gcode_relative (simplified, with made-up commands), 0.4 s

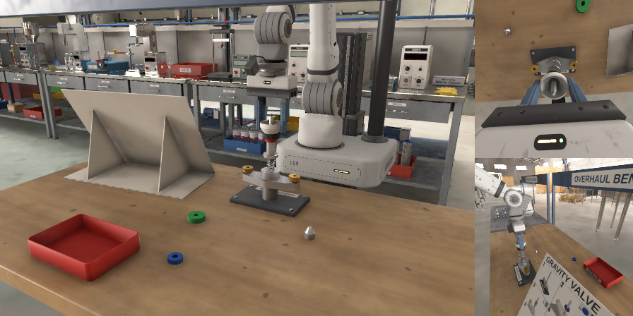R 457 14 201, 0 0 -100, 2 -100 0, 53. Base. Camera 1275 421 420, -81 -50 -31, -52 85 -1

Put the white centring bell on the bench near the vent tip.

G91 G1 X0.3 Y0.0 Z7.8 A0.0 B0.0 C0.0 S49.8
